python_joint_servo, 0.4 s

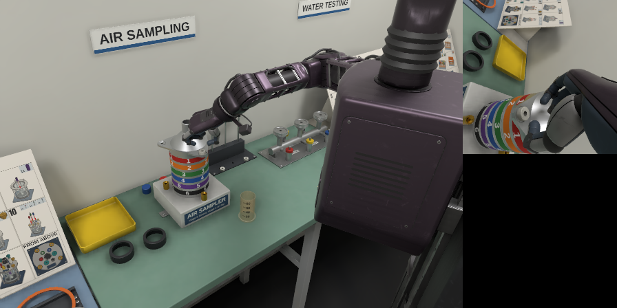R joints 64 61 -76 130 37 -67 32, 471 -169 1017, 24 -25 -94, 81 59 5, 15, tips 14 19 91, 14 59 92, 6 36 62, -9 33 56, -18 33 49. Torso joints 745. Base. Camera 47 478 1487, 39 -75 -54, -88 -47 1
arm.servo_j([1.121, 1.065, -1.324, 2.264, 0.648, -1.175, 0.562])
arm.gripper.move(0.015)
arm.move_thumb(0.014, 0.019, 0.091)
arm.move_index(0.014, 0.059, 0.092)
arm.move_middle(0.006, 0.036, 0.062)
arm.move_ring(-0.009, 0.033, 0.056)
arm.move_little(-0.018, 0.033, 0.049)
torso.move(0.745)
base.move(0.000, 0.000, 0.000)

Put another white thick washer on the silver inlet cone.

arm.servo_j([1.186, 1.091, -1.287, 2.286, 0.761, -1.193, 0.504])
arm.move_middle(0.006, 0.037, 0.061)
arm.move_ring(-0.009, 0.034, 0.056)
arm.move_little(-0.018, 0.033, 0.050)
